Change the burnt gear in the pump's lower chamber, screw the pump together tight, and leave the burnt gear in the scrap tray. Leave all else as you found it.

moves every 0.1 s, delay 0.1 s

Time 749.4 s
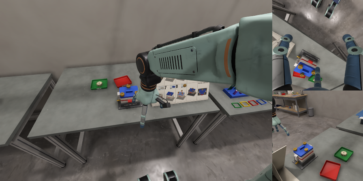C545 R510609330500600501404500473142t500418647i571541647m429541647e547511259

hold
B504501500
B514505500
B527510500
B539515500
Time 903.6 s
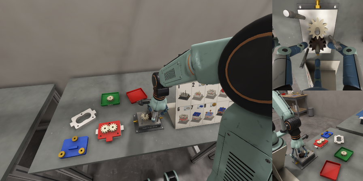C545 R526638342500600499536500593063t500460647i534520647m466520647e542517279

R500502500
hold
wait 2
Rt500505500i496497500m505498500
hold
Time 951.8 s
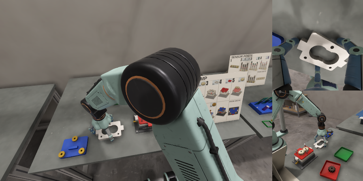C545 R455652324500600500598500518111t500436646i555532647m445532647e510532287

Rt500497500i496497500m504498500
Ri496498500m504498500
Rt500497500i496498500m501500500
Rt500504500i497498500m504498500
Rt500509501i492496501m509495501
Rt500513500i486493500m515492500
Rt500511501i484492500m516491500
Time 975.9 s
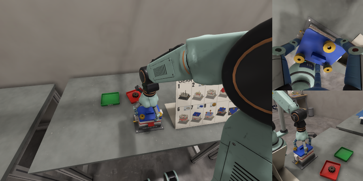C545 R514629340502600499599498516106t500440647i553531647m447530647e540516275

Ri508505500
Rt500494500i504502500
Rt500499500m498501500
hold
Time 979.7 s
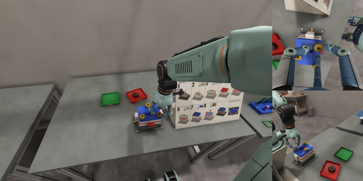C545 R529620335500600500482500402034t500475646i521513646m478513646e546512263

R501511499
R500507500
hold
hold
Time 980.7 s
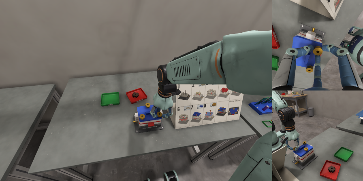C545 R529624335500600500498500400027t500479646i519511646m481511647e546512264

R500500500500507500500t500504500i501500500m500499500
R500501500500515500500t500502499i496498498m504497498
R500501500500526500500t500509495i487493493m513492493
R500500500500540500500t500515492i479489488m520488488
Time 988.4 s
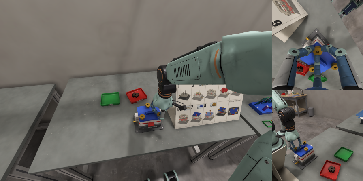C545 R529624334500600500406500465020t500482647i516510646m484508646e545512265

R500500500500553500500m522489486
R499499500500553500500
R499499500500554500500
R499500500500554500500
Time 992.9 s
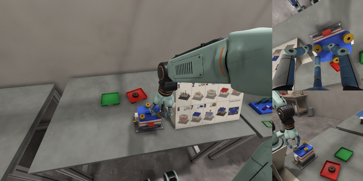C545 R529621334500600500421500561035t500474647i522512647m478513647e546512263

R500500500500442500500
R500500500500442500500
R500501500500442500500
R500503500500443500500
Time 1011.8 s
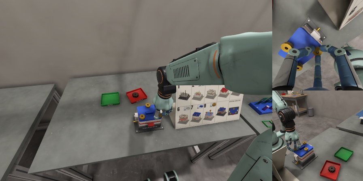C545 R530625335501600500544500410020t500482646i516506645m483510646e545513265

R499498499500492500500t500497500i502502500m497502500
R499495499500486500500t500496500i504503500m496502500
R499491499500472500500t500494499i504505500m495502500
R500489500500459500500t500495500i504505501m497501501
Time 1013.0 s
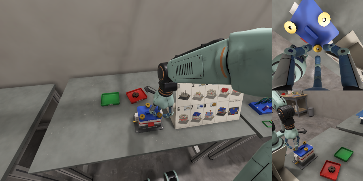C545 R529621334500600501588500547035t500474646i522513647m478513647e546512263

R500509500500460500500
R500510500499467500500
R500506500499482500500
R500502500500494501500
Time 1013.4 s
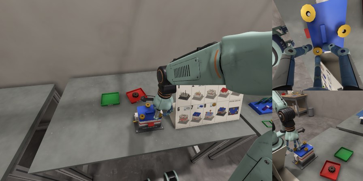C545 R529625334500600500551500586035t500474646i522513647m478513647e545512265

hold
hold
Rt500504500i495497500m504497500
hold
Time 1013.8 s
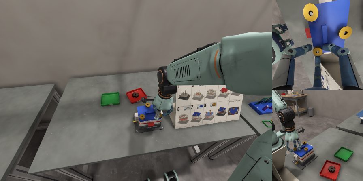C545 R529625334499600500548500588035t500474646i522513647m478513647e545512265

Rt500504500i495497500m505497500
Rt500504500i495497500m505497500
Rt500504501i499500500m505497500
Rt500504500m501500499
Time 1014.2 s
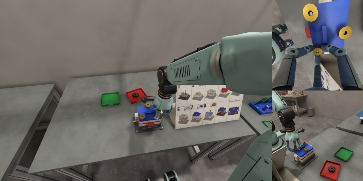C545 R529625334499600500549500587025t500480646i518510647m482510647e545512265

Rt500504499i492496497m507496497
Rt500512493i480489489m518489489
R500500500500501500500t500517490i474485484m525485484
R500500500500505500500t500517490
R500499500500511500500
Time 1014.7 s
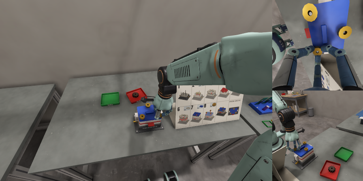C545 R529625334499600500550500587020t500482646i515510647m484510646e545512265

R500499500500526499500t500518491i476485484m524485484
R500499500500540499500t500519490i473485482m525483483
R499499500500546500500t500522488i469486479m525480481
R499499501500546500500t500524487i466486477m525478479
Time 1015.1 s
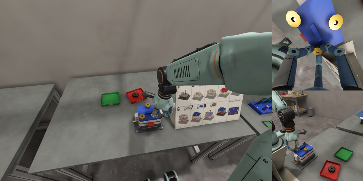C545 R530625334500600500583500556020t500482646i518506647m488512646e545513265

R499499501500546500500i465487476m524476479
R499499501501544499500i465488477
R499499502501528499500i464490477m521473480
R499499502500510500500
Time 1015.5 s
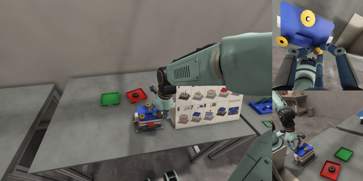C545 R529625334500600500600500495021t500482646i519504646m491514645e545512265

R500499502i463492477m519470480
hold
Rt501518490i470491483m518476484
Rt500507497i489498496m506492496
Rt500499500i501501500m499501500
Rt500497500i503502500m497501500
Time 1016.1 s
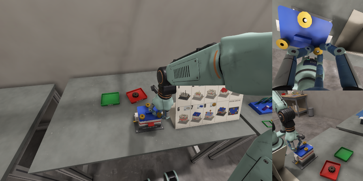C545 R529625334500600500600500492022t500481646i519503646m490515646e545512265

Rt500495500i505503500m496502500
Rt500494500i504507500m492500500
Rt500496500i502506500m491500500
Rt500499500i500505500m493497500
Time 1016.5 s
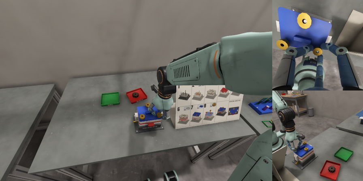C545 R529625334500600500600500491031t500476646i523507647m485517646e545512265

Ri499503500m496497500
Rm499497500
R500499500
R500493500m500499500
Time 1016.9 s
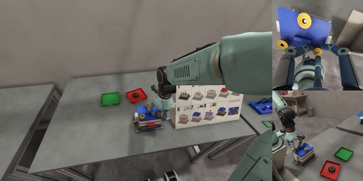C545 R529625334500600500600500491035t500475646i522512647m478514646e545512265

R499487500500497500500
R497487499500482500500
R495491499500466500500
R493496500500456501500
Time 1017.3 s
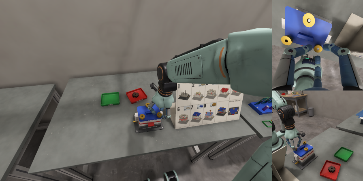C545 R529621334500600500600500503035t500475646i522512647m478513646e546512263

R492499499500449501500
R492500499500447500500
R492500499500446500500
R492500499499447500500
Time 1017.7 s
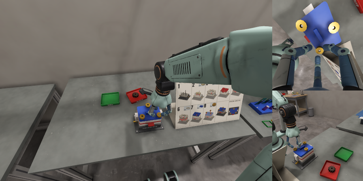C545 R526620334500600501572500569035t500475646i522512647m478513646e546512262

R492500499499448500500
R492500499500447501500
R492500499500447501500
R492500498500447501500
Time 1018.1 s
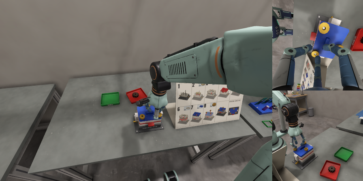C545 R522620333500600500499500600035t500475646i522512647m478513646e546512263

R491500499500446500500
R491500499500447500500
R492500499500448500500
R492500499500446501500
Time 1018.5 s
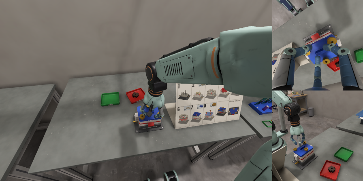C545 R518620333500600500427500568035t500475646i522512647m478513646e545512263

R492500499499446501500
R492500499500448500500
R492500499500446500500
R492500498500447500500
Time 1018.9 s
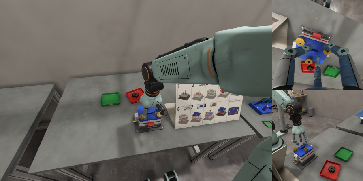C545 R515619332500600500400500493035t500475646i522512647m478513646e545512264

R492500499500447500500
R492500499500447501500
R492500499500446501500
R492500499500446500500
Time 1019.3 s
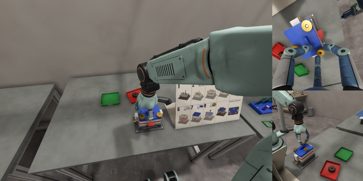C545 R511619332500600500437500422035t500475646i522512647m478513646e544513265

R492501498500448500500
R493502499500454500500
R495504499500463500500
R497509499500478501500
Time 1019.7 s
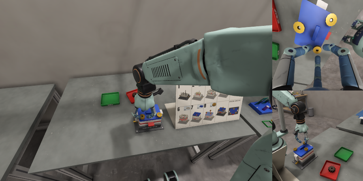C545 R508620331501600500510500400035t500475646i522512647m478513646e543513266

R498512500
R500508500
hold
hold
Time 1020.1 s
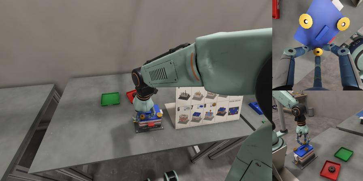C545 R507624331500600500529500404035t500475646i522512647m478513646e542513268

hold
Rt500504500i496498500m504498500
R499500500500501500500
R499500500500502500500t500504500i496498500m504498500
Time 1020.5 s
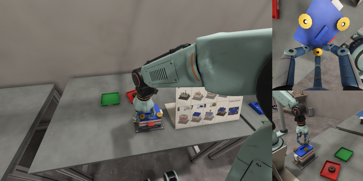C545 R507624331500600500529500404031t500477646i521512647m479512646e542513267

R500500500500502500500t500504500i496498500m504497500
R500500500500504500500t500504500i496498500m504497500
R500500500500508500500t500504500i499500500m504497500
R500500500500515499500t500502499i495498498m504497498
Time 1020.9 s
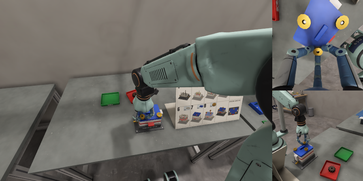C545 R507624331500600500523500403024t500481647i518510647m483510647e542513268

R500500500500525499500t500509496i486493493m512492493
R500500500500538500500t500515492i478489487m520488487
R500500500500548500500t500512495i482491491m515490491
R500500500500552500500t500513494i481491490m517489490
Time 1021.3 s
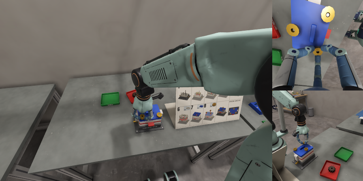C545 R507624331500600500477500403021t500482646i517508646m484510646e542513268

R500499501500554500500t500514493i479491488m519488488
R500499501500553500500t500516491i476490486m521487486
R500500501500555500500
R499499500500554499500t500516492
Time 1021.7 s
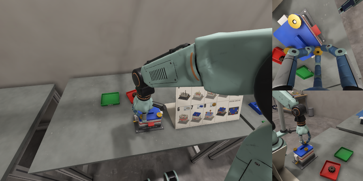C545 R507624331500600500413500450020t500483645i517508646m485510646e542513268

R499499500500554499500t500515492m520486487
R499499501500554500500
R500499501501554500500
R500499501501553500500
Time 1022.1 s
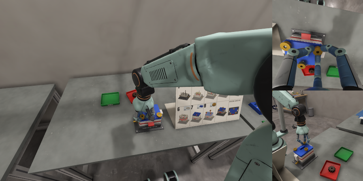C545 R507624331500600499405500530020t500482646i517508646m484509646e542513268

R500499501500555500500
R500499501500554500500t500516492i476492487
R500499501500553499500
R500499501500554500500
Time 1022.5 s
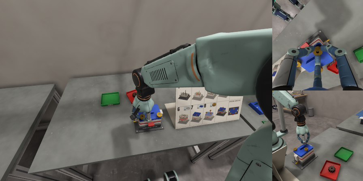C545 R507624331500600500457500590020t500482646i517508646m484509646e542513268

R500499502500554500500
R500499501500554500500
R500500501500554499500
R501500501500554499500
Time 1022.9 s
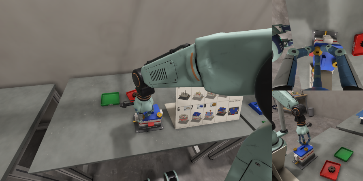C545 R507624331499600500537500593020t500482646i516508646m484509646e542513268

R501499501501554499500
R501499501501553500500
R500500500500555500500
R500500500500554500500
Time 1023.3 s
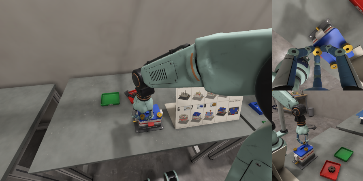C545 R507624331500600500594500535020t500482646i515508646m483509646e542513268

R501499500500553499500
R500499500500553499500
R500500500500549499500
R500500500500531500500
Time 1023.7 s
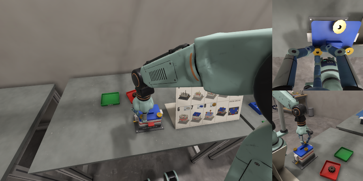C545 R507624331500600500590500456020t500482646i515509646m483509646e542513268

hold
hold
hold
R500499500500499500500t500508496i488495494m512494494
R500499500500497500500t500499500i499500500m501500500
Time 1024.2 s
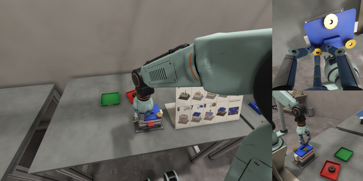C545 R507624331500600500581500441020t500482646i515509646m483509646e542514268

R500497500500492500500t500498500i502501500m498501500
R500495500500485500500t500496500i503502500m497502500
R500493500500468500500t500496500i503502500m497502500
R500492500500451500500i503501500
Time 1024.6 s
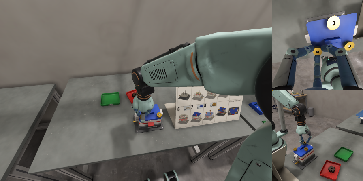C545 R507623331500600500588500452026t500479646i517510646m480510647e542513267

R500495500500444501500i503501500
R500498500500443501500t500499500i503501500m499501500
R500500500500442500500t500499501
R500500500500442500500t500499501
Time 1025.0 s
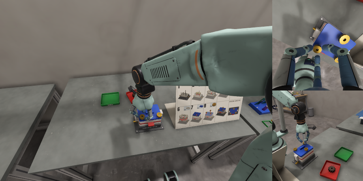C545 R507621331500600500596500530032t500476646i521512646m478511647e543513266

R500500500500444500500t500499500m500501500
R500500500500443500500t500499500
R500500500499442500500
R500500500499442500500
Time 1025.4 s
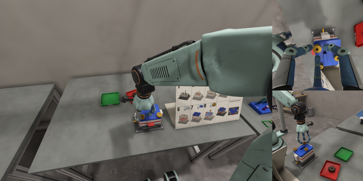C545 R507621331500600501538499593034t500475646i522512647m478512647e543513266

R500501500500442501500
R500500500500444501500
R500500500500443500500
R500500500500442500500
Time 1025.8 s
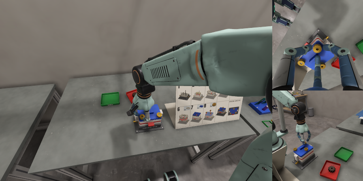C545 R507621331499600500453499588034t500475647i522512647m478513647e543513266

R500500500500442500500
R500500500500443500500
R500500500500443500500
R500500500500443500500
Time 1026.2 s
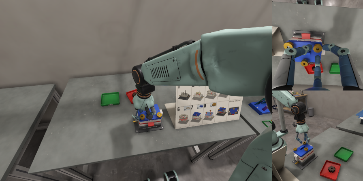C545 R507621331500600500402500519034t500475647i522512647m478513647e543513266

R500500500500443500500
R500501500500442500500
R500502500500442500500
R500505500500444500500
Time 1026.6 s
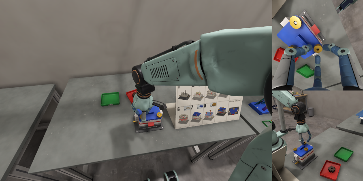C545 R507621331500600500422500437034t500475647i522512647m478513647e543513266

R500507500500453500500
R500507500500465500500
R500504500500481500500
hold
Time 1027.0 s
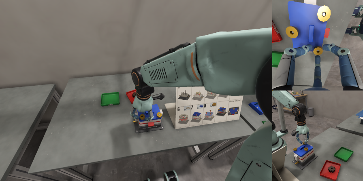C545 R507624331500600500482500402034t500475647i522512647m478513647e542513268

hold
Rt500505500i496498500m505497500
R500500500500501500500
R500500500500502500500t500505500i496498500
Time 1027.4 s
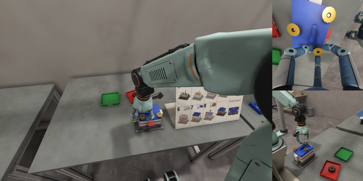C545 R507624331501600500487500401033t500476647i521512647m479512647e542513268

R500500500500503500500t500505500i496498500
R500500500500504500500t500505500i499500500m500500499
R500500500500507500500t500505500
R500500500500515500500t500506497i491495496m510494496
